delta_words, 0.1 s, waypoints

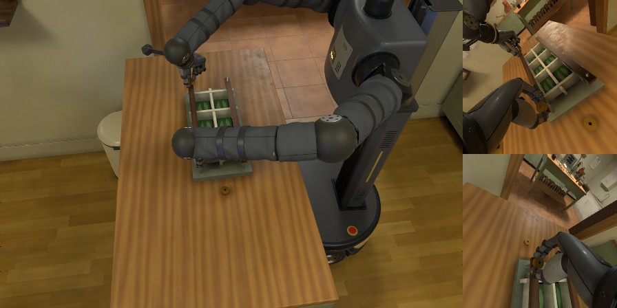R -140 840 966, 0 100 0, 25 0 97, 22, tips 15 26 125, 24 60 126, 7 64 125, -10 40 66, -22 39 59. L -89 840 634, 0 100 -1, 7 -1 -100, 20, tips 15 -30 125, 24 -63 126, 7 -65 125, -10 -40 66, -22 -39 59. Base. Camera 930, 0 79 61, 100 0 0

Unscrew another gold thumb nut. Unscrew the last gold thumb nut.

R near 1 ccw 25 close 17t501513498i499498499m499494499r500500498l501500498 L right 0 ccw 26 close 15t501491497i498504498m499506498r500500498l501499497 B500500500
